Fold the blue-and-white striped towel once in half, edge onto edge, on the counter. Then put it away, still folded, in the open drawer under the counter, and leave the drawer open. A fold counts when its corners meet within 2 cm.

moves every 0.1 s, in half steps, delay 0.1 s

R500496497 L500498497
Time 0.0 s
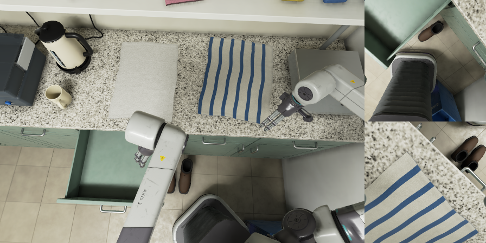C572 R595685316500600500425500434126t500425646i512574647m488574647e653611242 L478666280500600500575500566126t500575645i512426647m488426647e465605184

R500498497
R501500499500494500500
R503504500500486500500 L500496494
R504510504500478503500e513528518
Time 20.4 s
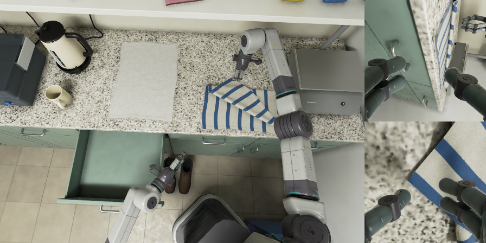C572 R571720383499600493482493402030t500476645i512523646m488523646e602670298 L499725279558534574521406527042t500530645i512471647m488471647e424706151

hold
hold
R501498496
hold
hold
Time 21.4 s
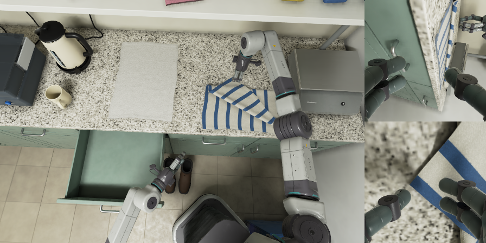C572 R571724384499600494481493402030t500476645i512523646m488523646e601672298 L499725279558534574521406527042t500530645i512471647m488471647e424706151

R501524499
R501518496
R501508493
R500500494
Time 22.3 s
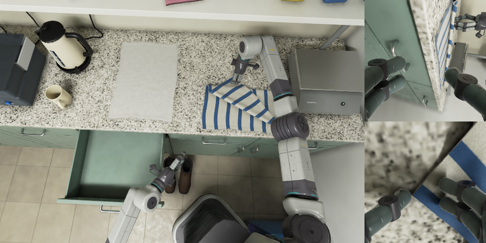C572 R571731385498600494481494402030t500476645i512523647m488523647e600674298 L499725279558534574521406527042t500530645i512471647m488471647e424706151

Rt500505500i500494500m500495500
Rt500505500i500495500m500495500
Ri500495500m500495500
Rt500505500i500494500m500495500
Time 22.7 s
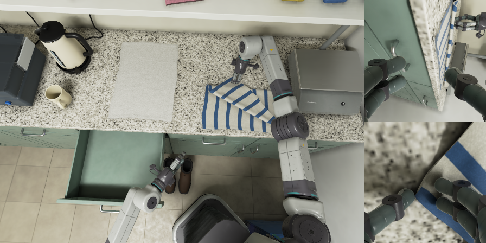C572 R571731385498600494481494402021t500480645i512518647m488519647e600674298 L499725279558534574521406527042t500530645i512471647m488471647e424706151

Rt500505500m500495500
Rt500505500i500495500m500495500
Rt500505500i500494500m500495500
Rt500505500i500494500m500495500
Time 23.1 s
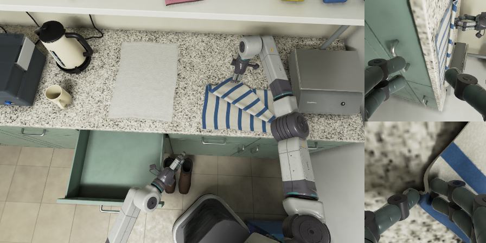C572 R571731385498600494481494402010t500486645i512512647m488513647e600673298 L499725279558534574521406527042t500530645i512471647m488471647e424706151

Rt500505500i500494500m500495500
Rt500505500i500494500m500495500
Rt500505500i500494500m500495500
Rt500506499i500498499m500494499
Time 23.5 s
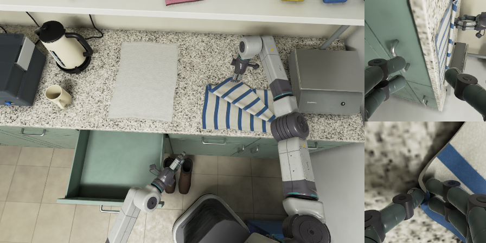C572 R571730385498600494481494402002t500490647i512508648m488510647e600673298 L499725279558534574521406527042t500530645i512471647m488471647e424706151

Rt500502499m500493499
Rt500504498i500496498m500497499
Rt500512494i500489496m500491496
Rt500521489i500482492m500485492
Rt500526485i500478490m500480490
Rt500525486
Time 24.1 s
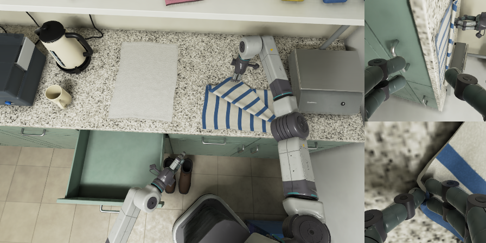C572 R571731385498600494481494402000t500493645i512507647m488506646e600673298 L499725279558534574521406527042t500530645i512471647m488471647e424706151

Rm500485493
hold
Rt500520488m500494497
hold
R501498493
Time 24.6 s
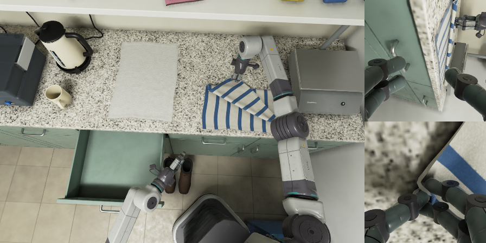C572 R571731385498600494481494402000t500496644i512508647m488496642e600673298 L499725279558534574521406527042t500530645i512471647m488471647e424706151

R501480487
R500458480500502500500
R495442470503504500500
R491436458506508497500
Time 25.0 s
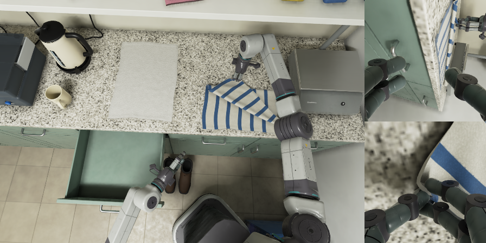C572 R571723382499600495479495402000t500496644i512508648m488496642e607674297 L499725279558534574521406527042t500530645i512471647m488471647e424706151

R483430442508512494500
R477426431511516494500
R473424424513520493500
R470428424513522493500
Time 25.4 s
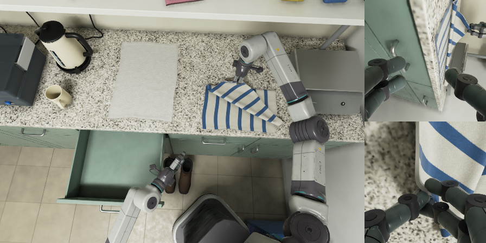C572 R566708368504600504468505405000t500496644i512507648m488496642e620673293 L499725279558534574521406527042t500530645i512471647m488471647e424706151

R466436417514522491500
R463450412514524491500
R457470406515526490500
R453488405518528490500e499494501
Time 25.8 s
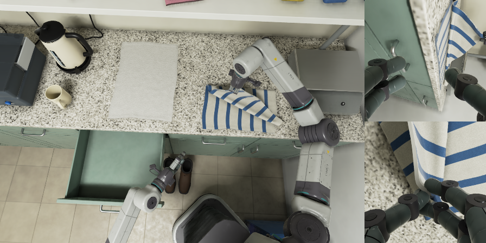C572 R558698350512598515452519414000t500496644i512507647m488496642e625672291 L499725279558534574521406527042t500530645i512471647m488471647e424706151

R450508405518528490500e490488504
R450520410517526488500e480492509
R452530420514522491500e468494513
R455536432511520494500e468496513
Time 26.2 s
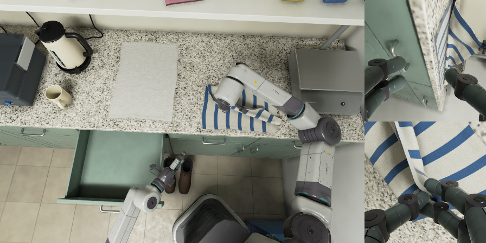C572 R549701333523594524440533427000t500496644i512507647m488496642e624670292 L499725279558534574521406527042t500530645i512471647m488471647e425706151

R456540441508516494500e462502513
R457544450506510497500e461512512
R457548458506508497500e456504514
R458548463506508497500e454496514
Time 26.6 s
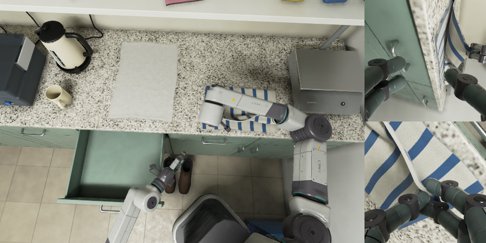C572 R538713320530591527434540437000t500497644i512507647m488496642e614670295 L499725279558534574521406527042t500530645i512471647m488471647e424706151

R463542470504506499500e459496511
R468536478503504500500e465496508
R474530486e469496506
R476526491e470500505
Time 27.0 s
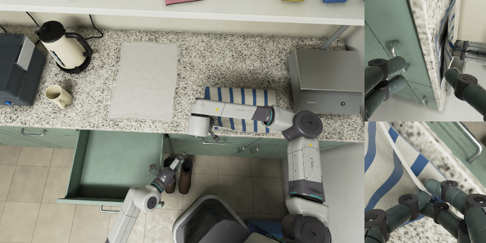C572 R531722316532590529432543440000t500497644i512507647m488496642e607669297 L499725279558534574521406527042t500530645i512471647m488471647e424706151

R476524493
R480522495
R489512497
hold
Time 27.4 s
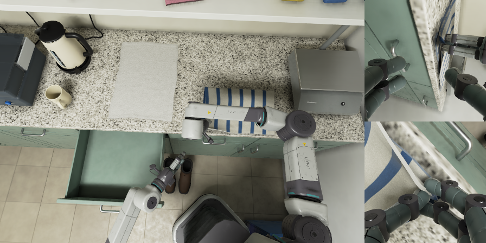C572 R527727315532591528432542440000t500497644i512507647m488496642e603670297 L499725279558534574521406527042t500530645i512471647m488471647e425706151

R500496497
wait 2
Rt500511493i500488493m500501499
Rt500494499i500503498m500515503
Rt500485501i500514499m500518504
Rt500482502i500515500m500523505
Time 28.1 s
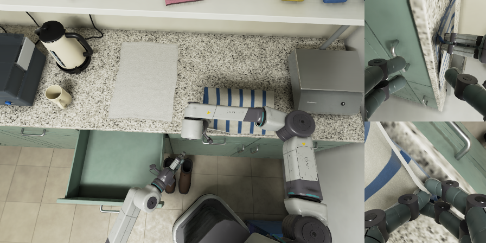C572 R527727315531591528432542440000t500495643i512509647m488499641e603670297 L499725279558534574521406527042t500530645i512471647m488471647e425706151

Rt500480502i500515500m500518504
Rt500490501i500507500m500511502
Rt500497500i500502500
Ri500499500
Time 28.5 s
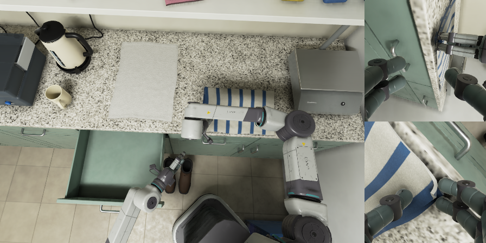C572 R527727315531591528432542440028t500476645i512523646m488520646e603670297 L499725279558534574521406527042t500530645i512471647m488471647e425706151

Rm500501500
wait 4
R500492497
R500472497e494484503
R501452499e497468503
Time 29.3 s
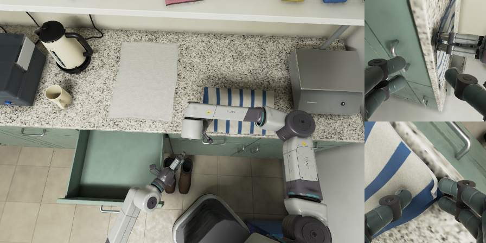C572 R527725315531591529432542440028t500477645i512522646m488522647e603669298 L499725279558534574521406527042t500530645i512471647m488471647e424706151

R510448507496492501500e511470500
R522458518492482503500
R536478532482468507500
R546492544475454512500
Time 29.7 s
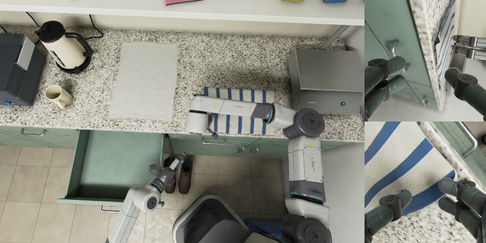C572 R531717319525594526440535428028t500477645i512522646m488522647e611664296 L499725279558534574521406527042t500530645i512471647m488471647e424706151

R553502551473448513500
R553502551473448513500
R552504553473448513500
R549504550473448513500
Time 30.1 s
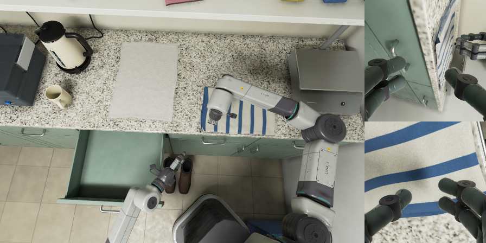C572 R543718331507599511472513405028t500477645i512522646m488522647e626665291 L499725279558534574521406527042t500530645i512471647m488471647e424706151

R540502539480458512500
R527500526487472507500
R513498512493486504500
R503496500499496501500
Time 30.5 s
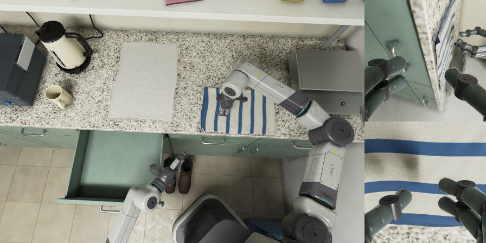C572 R549719338500600501493500400028t500477645i512522646m488522647e630665289 L499725279558534574521406527042t500530645i512471647m488471647e424706151

hold
hold
L526502511503492500500
R500498497 L549506525504486499500
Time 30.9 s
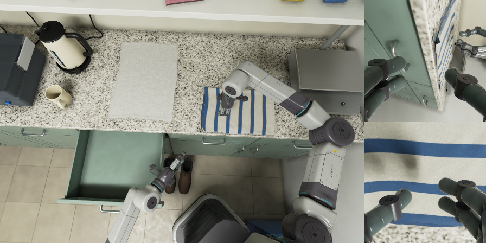C572 R549719338499600501494501400028t500477645i512522646m488522647e630665289 L501725280557534575520406527042t500530645i512471647m488471647e424705153

L557506527503484497500
L554508524503486497500e528516540
R500498497 L554506524504486499500e561576520
R496514496499500499500 L559510529503480500500e596610512
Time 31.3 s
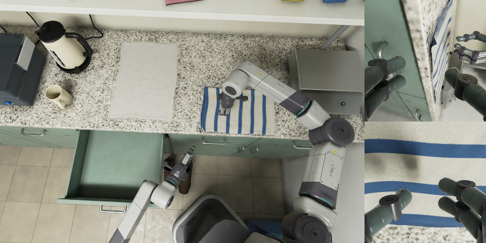C572 R549719338499600500494500400028t500477645i512522646m488522647e630665289 L512727286550531581516405526042t500530645i512471647m488471647e427705161

R490530496 L567510537504476499500e618610516
R491536497501502499500 L570512540506476497500e625592520
R493534499501502499500 L569510541504476499500e626574519
R497526497 L549506536503482500500e597542521
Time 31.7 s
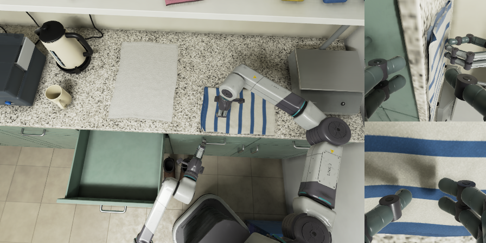C572 R547727338501600500493500400028t500477645i512522646m488522647e628667290 L528730297535527590509404525042t500530645i512471647m488471647e458731165

R499520496 L529502531503490500500
R495508482500494500500 L512500528
R491502466500488500500 L505498527
R491502458500484500500 L502496516
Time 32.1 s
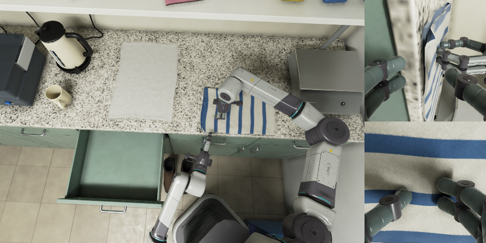C572 R546730335500600500497500400027t500476645i512521646m488521646e628668290 L532731304531525592508403524042t500530645i512471647m488471647e466732170

R491500455500482500500i500501501
R491500458500484500500i500502501m500503501
R492502462500486500500
R495502476
